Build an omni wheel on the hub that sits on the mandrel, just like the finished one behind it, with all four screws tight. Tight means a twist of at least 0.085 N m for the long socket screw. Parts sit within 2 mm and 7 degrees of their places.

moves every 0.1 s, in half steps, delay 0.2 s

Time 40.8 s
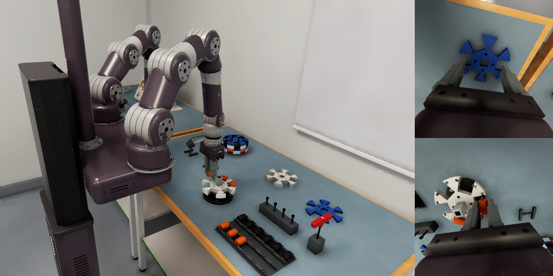C524 R510652499500600500443500582020e498529479 L442660570500600500443500582080e440533567

hold
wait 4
R498502497500498500500
R496504498500496500500
R496506498
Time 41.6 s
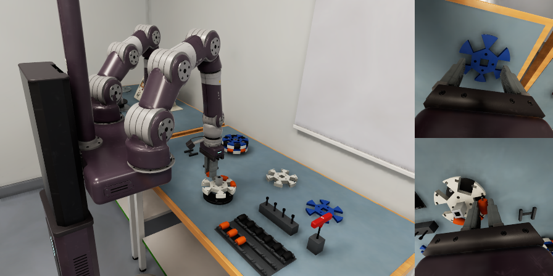C524 R510653499500600500442500582020e498530480 L442660570500600500443500582080e440534567

R499508498
R501510497
R501512497
R499508498
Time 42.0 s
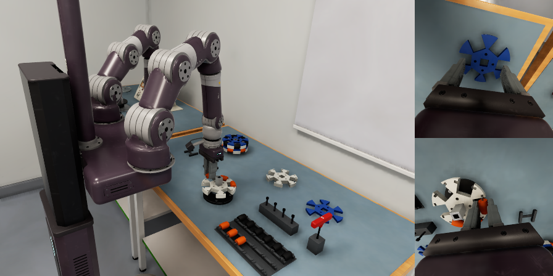C524 R510655499500600500441500581020e498531481 L442660570500600500443500582080e440534567

hold
hold
hold
R500506496
R500512496
